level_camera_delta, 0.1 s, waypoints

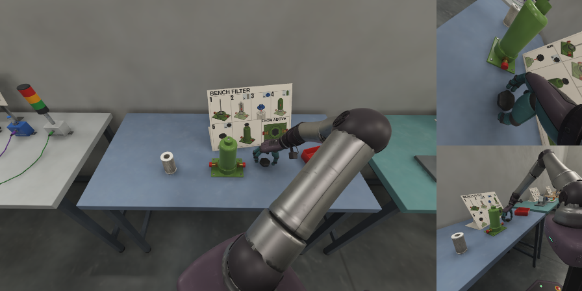R 222 714 564, 0 100 0, -96 0 29, 61, tips 15 9 124, 24 84 126, 6 85 125, -10 40 65, -21 40 59. Base. Camera 742, 0 73 68, 100 0 0

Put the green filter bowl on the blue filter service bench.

R501456500500500500499t500500500i500501500m500501500r500500501l500499501 B500499500
